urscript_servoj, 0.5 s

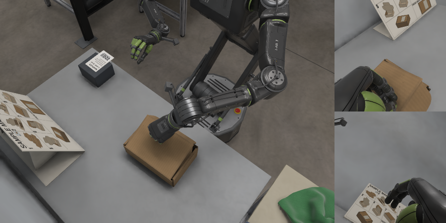R joints 16 52 -68 124 -79 -60 112, 435 -133 904, 89 22 -40, 39 7 92, 37, tips 15 21 124, 24 73 125, 6 73 125, -10 40 66, -22 39 60. L joints 74 38 -67 65 89 -68 11, 604 198 917, -30 -27 -92, -92 33 20, 0, tips 15 -44 122, 21 -55 125, 4 -54 124, -12 -51 121, -28 -55 109. Torso joints 394. Base. Camera 904 573 1801, -35 -39 -85, -72 70 -2
servoj([0.2837, 0.9060, -1.1936, 2.1558, -1.3854, -1.0393, 1.9501]) # right
rq_move(158) # right
set_thumb([0.015, 0.021, 0.124]) # right
set_index([0.024, 0.073, 0.125]) # right
set_middle([0.006, 0.073, 0.125]) # right
set_ring([-0.010, 0.040, 0.066]) # right
set_little([-0.022, 0.039, 0.060]) # right
servoj([1.2910, 0.6636, -1.1739, 1.1407, 1.5483, -1.1941, 0.1920]) # left
rq_move(255) # left
set_thumb([0.015, -0.044, 0.122]) # left
set_index([0.021, -0.055, 0.125]) # left
set_middle([0.004, -0.054, 0.124]) # left
set_ring([-0.012, -0.051, 0.121]) # left
set_little([-0.028, -0.055, 0.109]) # left
set_torso([0.394])
set_base([0.000, 0.000, 0.0000])

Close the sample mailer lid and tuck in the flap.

servoj([0.4327, 0.6302, -1.2463, 1.9768, -1.4248, -0.9026, 1.9317]) # right
rq_move(151) # right
set_thumb([0.015, 0.020, 0.124]) # right
set_index([0.024, 0.074, 0.125]) # right
set_middle([0.006, 0.074, 0.125]) # right
set_little([-0.021, 0.039, 0.060]) # right
servoj([1.3277, 0.5485, -1.1712, 0.8508, 1.5559, -1.2244, 0.0782]) # left
set_thumb([0.017, -0.062, 0.116]) # left
set_index([0.020, -0.041, 0.121]) # left
set_middle([0.005, -0.046, 0.123]) # left
set_ring([-0.012, -0.050, 0.121]) # left
set_little([-0.028, -0.053, 0.109]) # left
set_base([0.000, 0.000, -0.0003])
